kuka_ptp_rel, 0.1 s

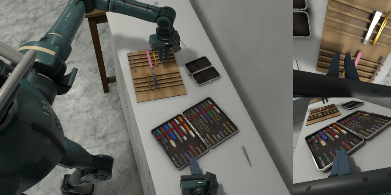R joints 62 7 -70 47 -53 64 -88, 536 99 816, -19 90 -40, 98 21 1, 0. L joints 109 89 -115 96 91 -83 -59, 378 516 848, 2 -3 -100, -92 -40 -1, 12. Torso joints 310. Base. Camera 422 -244 1747, -8 52 -85, 99 16 1

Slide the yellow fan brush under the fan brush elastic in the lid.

R: GRIP(0.2)
L: PTP_REL {A1 -0.42, A2 1.96, A3 0.26, A4 0.49, A5 -0.95, A6 0.01, A7 -2.06}
